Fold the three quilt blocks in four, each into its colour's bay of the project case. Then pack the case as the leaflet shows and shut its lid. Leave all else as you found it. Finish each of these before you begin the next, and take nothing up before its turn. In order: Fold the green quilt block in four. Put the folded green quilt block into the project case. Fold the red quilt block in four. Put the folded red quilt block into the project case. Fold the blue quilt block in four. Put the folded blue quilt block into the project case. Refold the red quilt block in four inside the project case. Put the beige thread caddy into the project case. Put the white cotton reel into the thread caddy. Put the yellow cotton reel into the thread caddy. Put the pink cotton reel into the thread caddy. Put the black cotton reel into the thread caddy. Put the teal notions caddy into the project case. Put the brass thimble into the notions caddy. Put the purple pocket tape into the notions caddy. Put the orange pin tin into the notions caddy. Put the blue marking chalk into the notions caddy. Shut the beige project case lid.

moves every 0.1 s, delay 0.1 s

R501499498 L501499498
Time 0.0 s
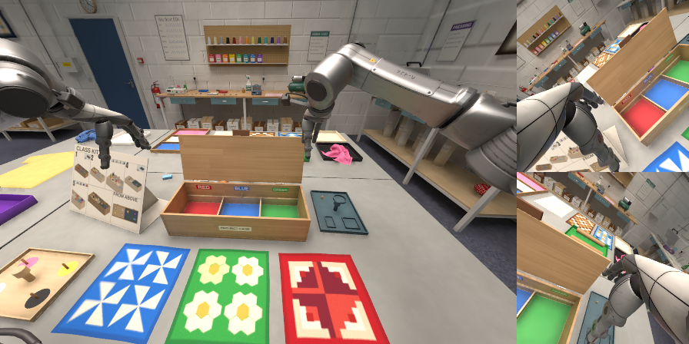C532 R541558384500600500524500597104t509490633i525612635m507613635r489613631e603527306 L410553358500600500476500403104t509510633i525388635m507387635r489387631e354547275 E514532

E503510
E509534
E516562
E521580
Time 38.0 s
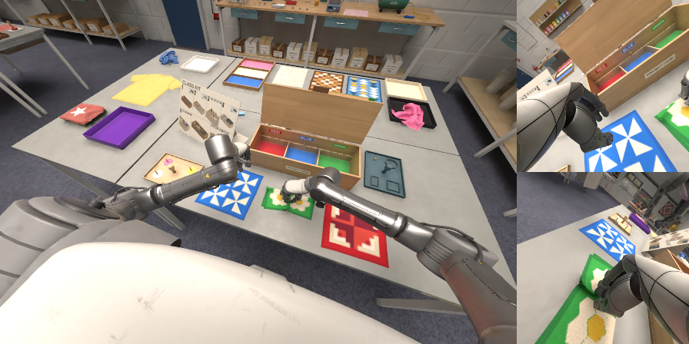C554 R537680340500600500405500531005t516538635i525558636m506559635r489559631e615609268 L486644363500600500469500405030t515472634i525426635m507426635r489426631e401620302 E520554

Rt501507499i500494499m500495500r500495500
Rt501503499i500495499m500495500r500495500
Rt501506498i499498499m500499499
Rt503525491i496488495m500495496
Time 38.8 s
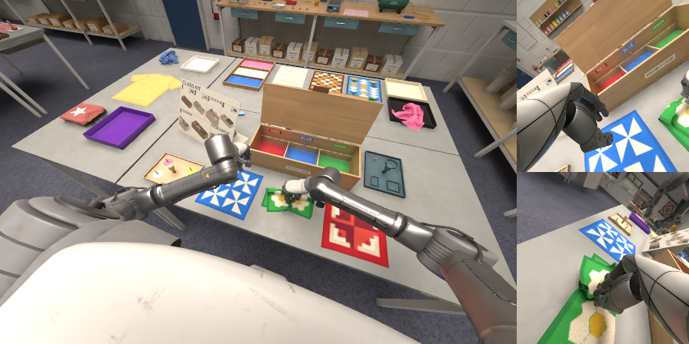C554 R537680340500600500405500531000t517542635i526554636m504555635r489551631e615609268 L486644363500600500469500405030t515472634i525426635m507426635r489426631e401620302 E520554

Rt507547472
Rt507546472
Rt507546472
Rt507546472
Rt507546472
Rt507546472
Rt507546472
Rt507546472
Rt507546472
Rt507546472
Rt507546472
Rt507546472
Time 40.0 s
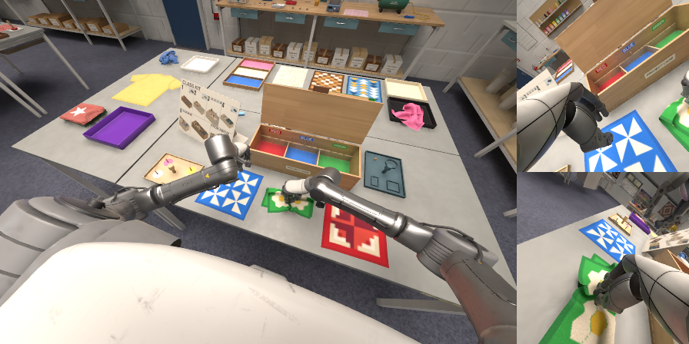C554 R537680340500600500405500531000t517543635i526555636m504555635r489551631e615609268 L486644363500600500469500405030t515472634i525426635m507426635r489426631e401620302 E520554

Rt507546472
Rt507546472
Rt507546472
Rt507546472
Rt507546472
Rt507546472
Rt507546472
Rt507546472
Rt507546472
Rt507546472
Rt507546472
Rt507546472
Rt507546472
Rt507546472
Rt507546472
Rt507546472
Rt507546472
Rt507546472
Rt507546472
Rt507546472
Rt507546472
Rt507546472
Rt507546472
Rt507546472
Rt507546472
Rt507546472
Rt507546472
Rt507546472
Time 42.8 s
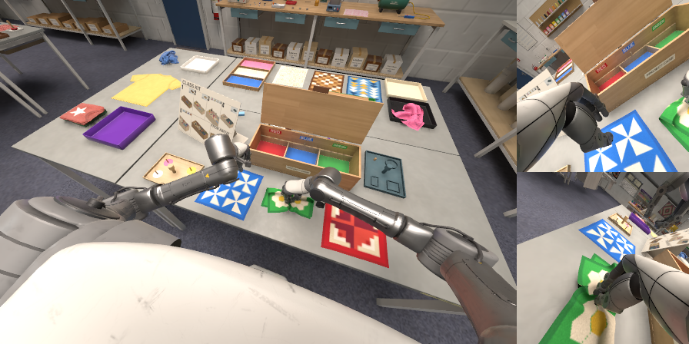C554 R537680340500600500405500531000t517543635i526555636m504555635r489551631e615609268 L486644363500600500469500405030t515472634i525426635m507426635r489426631e401620302 E520554

Rt507546472
Rt507546472
Rt507546472
Rt507546472
Rt507546472
Rt507546472
Rt507546472
Rt507546472
Rt507546472
Rt507546472
Rt507546472
Rt507546472
Rt507546472
Rt507546472
Rt507546472
Rt507546472
Rt507546472
Rt507546472
Rt507546472
Rt507546472
Rt507546472
Rt507546472
Rt507546472
Rt507546472
Rt507546472
Rt507546472
Rt507546472
Rt507546472
Rt507546472
Rt507546472
Rt507546472
Rt507546472
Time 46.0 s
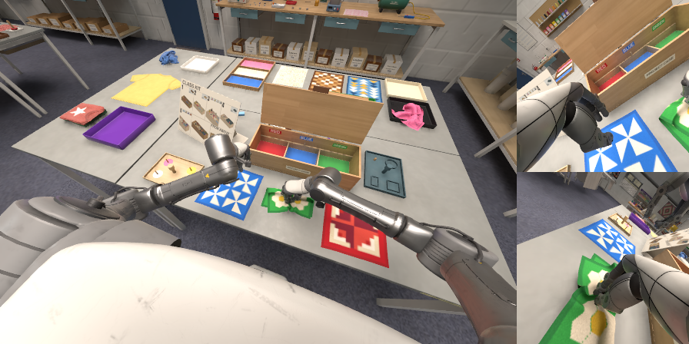C554 R537680340500600500405500531000t517543635i526555636m504555635r489551631e615609268 L486644363500600500469500405030t515472634i525426635m507426635r489426631e401620302 E520554

Rt507546472
Rt507546472
Rt507546472
Rt507546472
Rt507546472
Rt507546472
Rt507546472
Rt507546472
Rt507546472
Rt507546472
Rt507546472
Rt507546472
Rt507546472
Rt507546472
Rt507546472
Rt507546472
R500499499t507546472
R500496499t507546472
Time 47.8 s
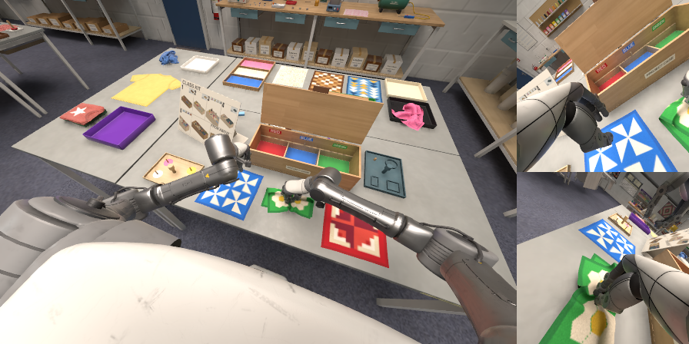C554 R537680340500600500405500531000t517543635i526555636m504555635r489551631e615609268 L486644363500600500469500405030t515472634i525426635m507426635r489426631e401620302 E520554

R500492499t507546472
R501487499t507546472
R501485498t507546472
R501486498t507546472
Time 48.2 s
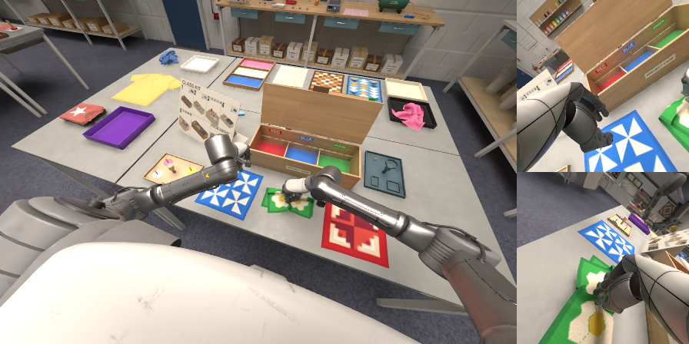C554 R537677339500600500405500531000t517543634i526555636m504554635r489551631e616608268 L486644363500600500469500405030t515472634i525426635m507426635r489426631e401620302 E520554

R500486499t507546472
R500486500t507546472
R500485500t507545472
R500486499t507545472
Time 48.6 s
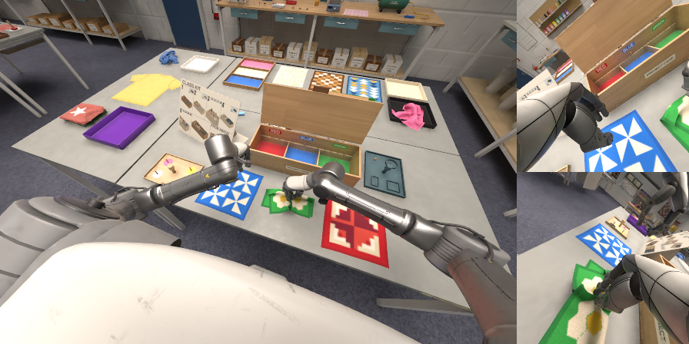C554 R537672339500600500405500531000t517544634i527556636m504554635r489551631e618606269 L486644363500600500469500405030t515472634i525426635m507426635r489426631e401620302 E520554

R500488498t507545472
R500491499t507545472
R500495499t507545472
R500497499t507545472
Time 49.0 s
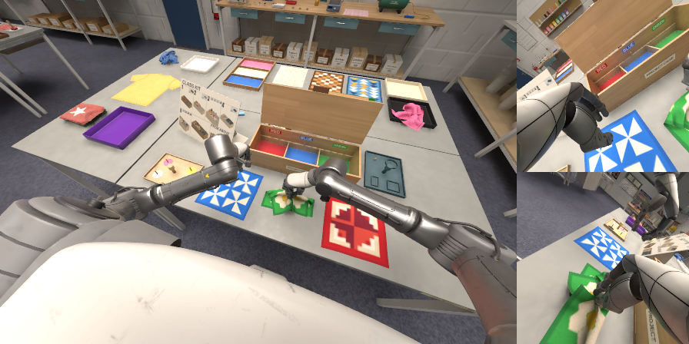C554 R537667340500600500405500531000t517544634i527556636m504554635r489551631e619604269 L486644363500600500469500405030t515472634i525426635m507426635r489426631e401620302 E520554

Rt507545472
R500499499t507545472
Rt507545472
Rt507545472
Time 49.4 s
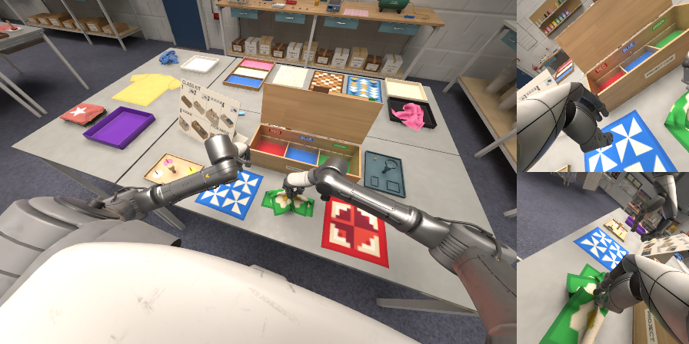C554 R537666340500600500405500531000t517544634i527556636m504554635r489551631e619604269 L486644363500600500469500405030t515472634i525426635m507426635r489426631e401620302 E520554

Rt507545472
Rt507545472
Rt507545472
Rt507545472
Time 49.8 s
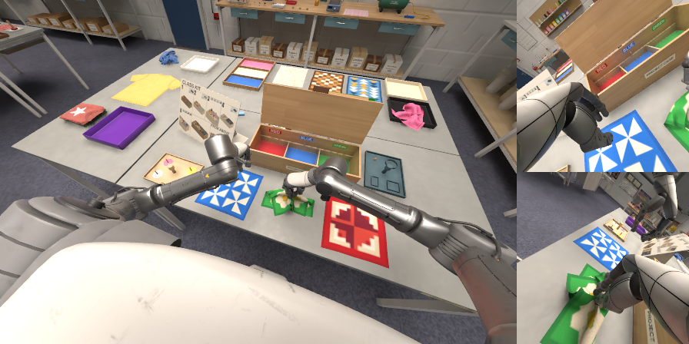C554 R537666340500600500405500531000t517544634i527556636m504554635r489551631e619604269 L486644363500600500469500405030t515472634i525426635m507426635r489426631e401620302 E520554

Rt507545472
Rt507545472
Rt507545472
Rt507545473
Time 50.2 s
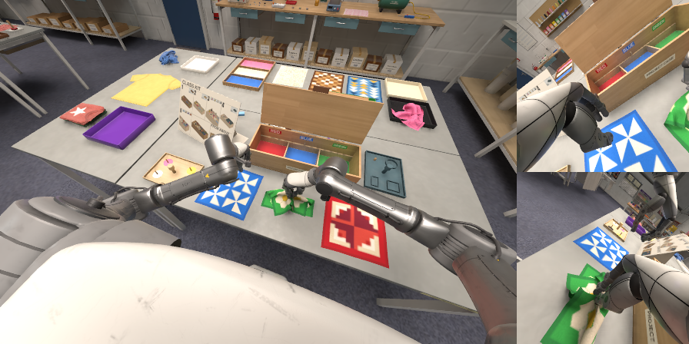C554 R537666340500600500405500531000t517544634i527556636m504554635r489551631e619604269 L486644363500600500469500405030t515472634i525426635m507426635r489426631e401620302 E520554

Rt507545473
Rt507545472
Rt507545472
Rt507545472
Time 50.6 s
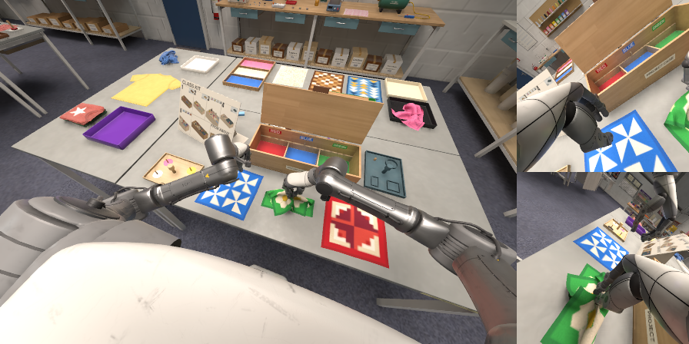C554 R537666340500600500405500531000t517544634i527556636m504554635r489551631e619604269 L486644363500600500469500405030t515472634i525426635m507426635r489426631e401620302 E520554

Rt507545472
Rt507545473
Rt507545473
Rt507545473
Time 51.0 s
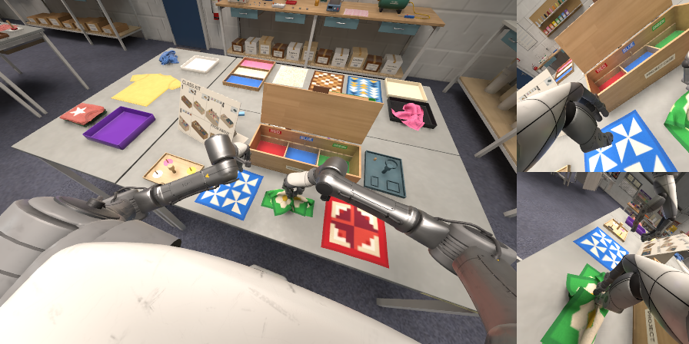C554 R537666340500600500405500531000t517544634i527556636m504554635r489551631e619604269 L486644363500600500469500405030t515472634i525426635m507426635r489426631e401620302 E520554

Rt507545473
Rt507545473
Rt507545473
Rt507545473
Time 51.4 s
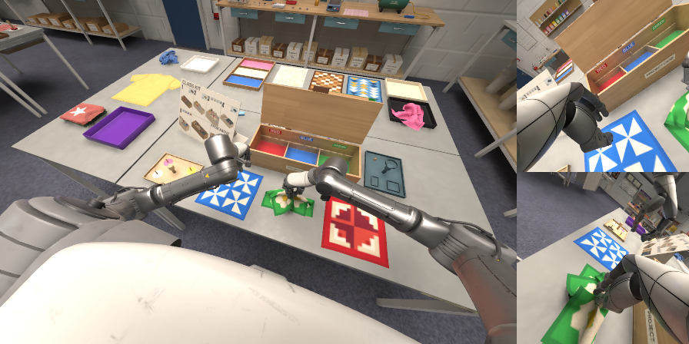C554 R537666340500600500405500531000t517544634i527556636m504554635r489551631e619604269 L486644363500600500469500405030t515472634i525426635m507426635r489426631e401620302 E520554

Rt507545473
Rt507545473
Rt507545473
Rt507545473
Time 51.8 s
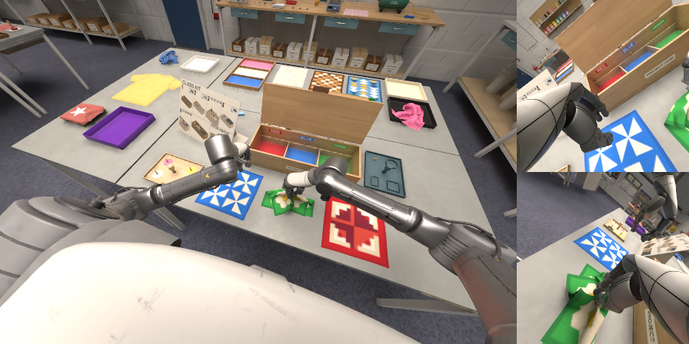C554 R537666340500600500405500531000t517544634i527556636m504554635r489551631e619604269 L486644363500600500469500405030t515472634i525426635m507426635r489426631e401620302 E520554

Rt507545473
Rt507545473
Rt507545473
Rt507545473
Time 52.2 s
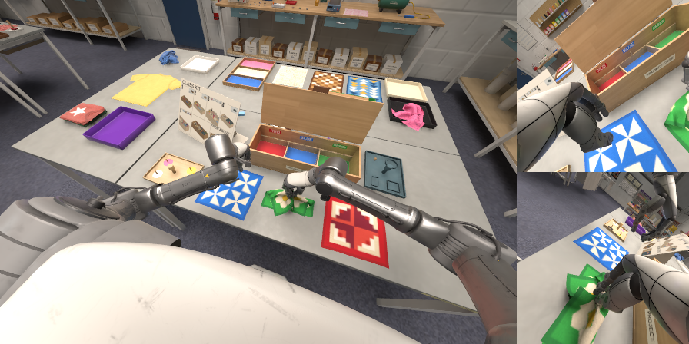C554 R537666340500600500405500531000t517544634i527556636m504554635r489551631e619604269 L486644363500600500469500405030t515472634i525426635m507426635r489426631e401620302 E520554

Rt507545473
Rt507545473
Rt507545473
Rt507545473
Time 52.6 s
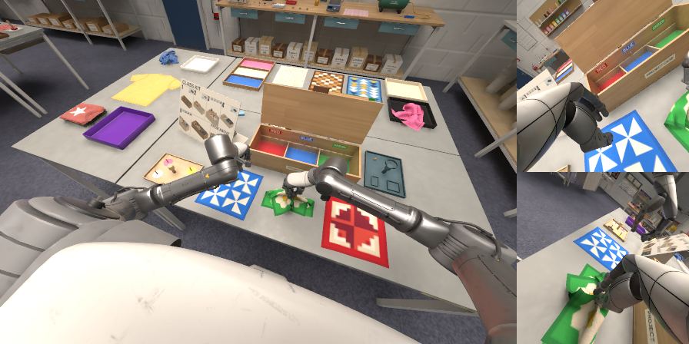C554 R537666340500600500405500531000t518544634i527556636m504554635r489551631e619604269 L486644363500600500469500405030t515472634i525426635m507426635r489426631e401620302 E520554

Rt507545473
Rt507545473
Rt507545473
Rt507545473
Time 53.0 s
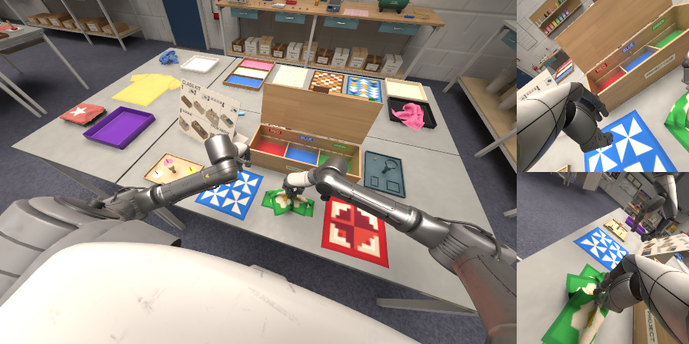C554 R537666340500600500405500531000t518544634i527556636m504554635r489551631e619604269 L486644363500600500469500405030t515472634i525426635m507426635r489426631e401620302 E520554

Rt507545473
Rt507545473
Rt507545473
Rt507545473
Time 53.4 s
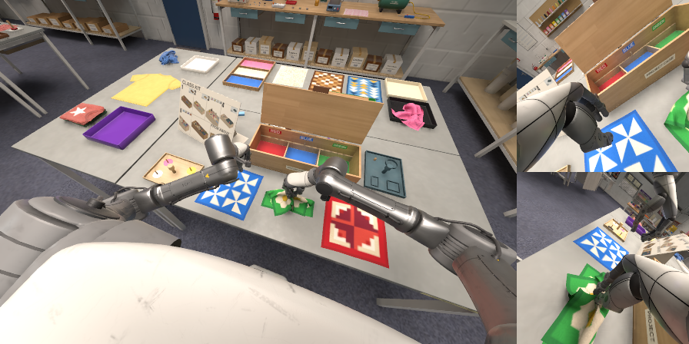C554 R537666340500600500405500531000t518545634i527556636m504555635r489551631e619604269 L486644363500600500469500405030t515472634i525426635m507426635r489426631e401620302 E520554

Rt506544473
Rt506544473
Rt506544473
Rt507545473
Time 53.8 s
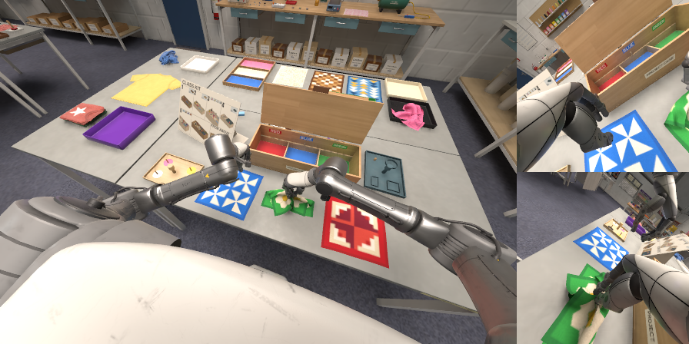C554 R537666340500600500405500531000t518545634i527556636m504554635r489551631e619604269 L486644363500600500469500405030t515472634i525426635m507426635r489426631e401620302 E520554

Rt507545473
Rt506544473
Rt506544473
Rt506544473
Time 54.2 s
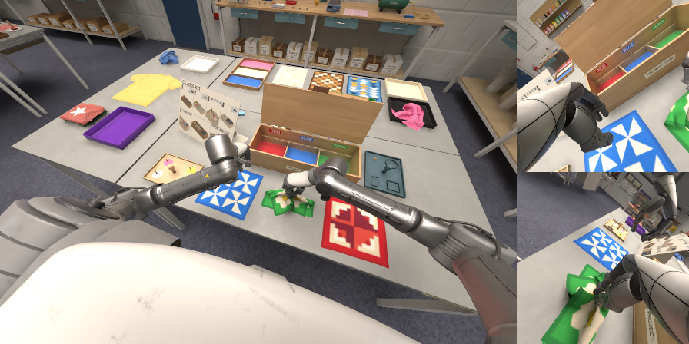C554 R537666340500600500405500531000t518545634i527556636m504554635r489551631e619604269 L486644363500600500469500405030t515472634i525426635m507426635r489426631e401620302 E520554

Rt506544473
Rt506544473
Rt506544473
Rt506544473
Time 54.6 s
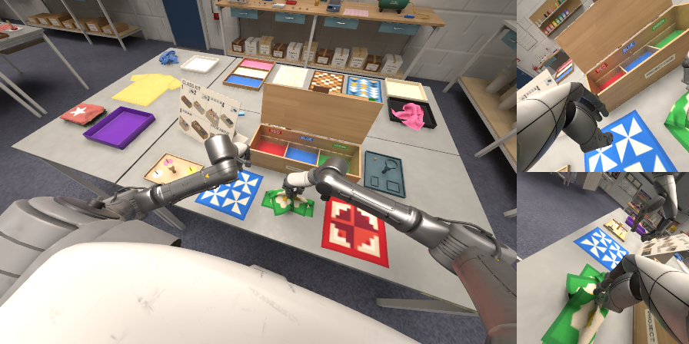C554 R537666340500600500405500531000t518545634i527556636m504554635r489551631e619604269 L486644363500600500469500405030t515472634i525426635m507426635r489426631e401620302 E520554

Rt506544473
Rt506544473
Rt506544473
Rt506544473
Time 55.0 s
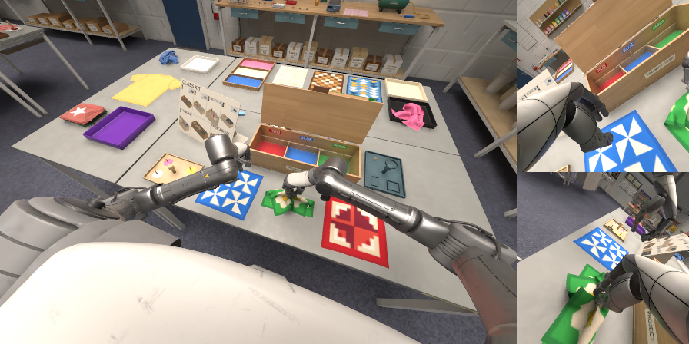C554 R537666340500600500405500531000t518545634i527556636m504554635r489551631e619604269 L486644363500600500469500405030t515472634i525426635m507426635r489426631e401620302 E520554

Rt506544473
Rt506544473
Rt506544473
Rt506544473
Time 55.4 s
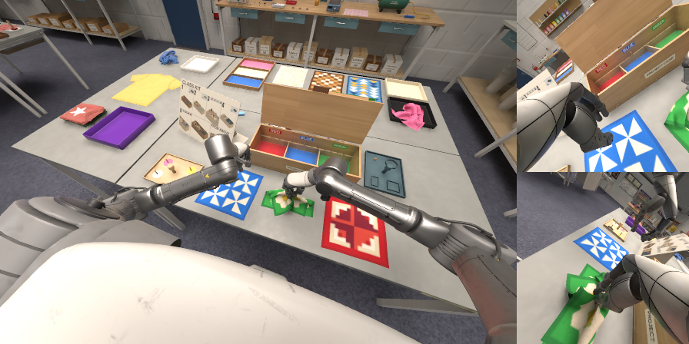C554 R537666340500600500405500531000t518545634i527556636m504554635r489551631e619604269 L486644363500600500469500405030t515472634i525426635m507426635r489426631e401620302 E520554

Rt506544473
Rt506544473
Rt506544473
Rt506544473
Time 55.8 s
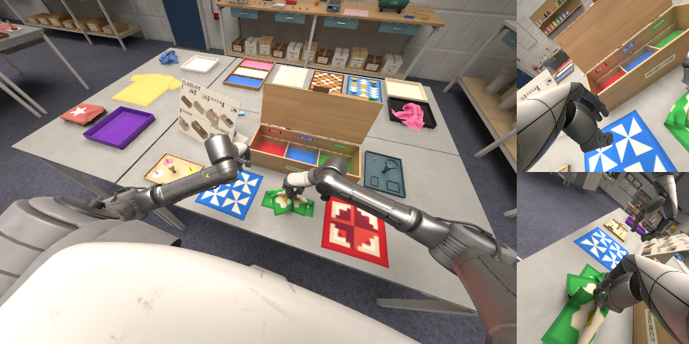C554 R537666340500600500405500531000t518545634i527556636m504554635r489551631e619604269 L486644363500600500469500405030t515472634i525426635m507426635r489426631e401620302 E520554

Rt506544473
Rt506544473
Rt506544473
Rt506544473
Rt506544473
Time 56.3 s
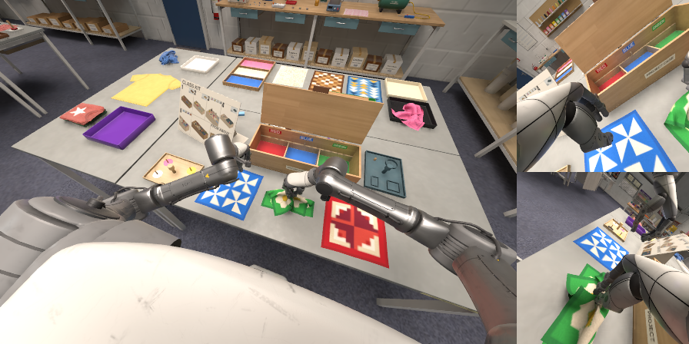C554 R537666340500600500405500531000t518545634i527556636m504554635r489551631e619604269 L486644363500600500469500405030t515472634i525426635m507426635r489426631e401620302 E520554

Rt506544473
Rt506544473
Rt506544473
Rt506544473
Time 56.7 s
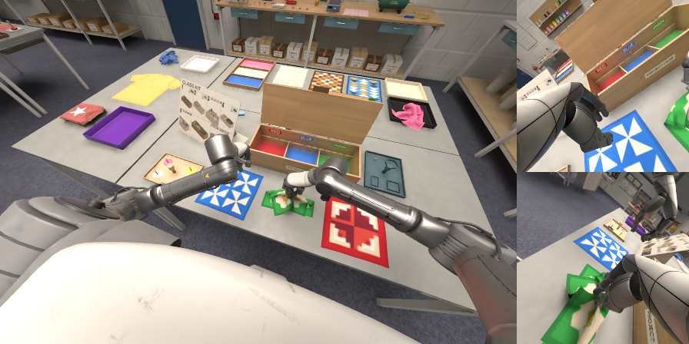C554 R537666340500600500405500531000t518545634i527556636m504554635r489551631e619604269 L486644363500600500469500405030t515472634i525426635m507426635r489426631e401620302 E520554

Rt506544473
Rt506544473
Rt506544473
Rt506544473
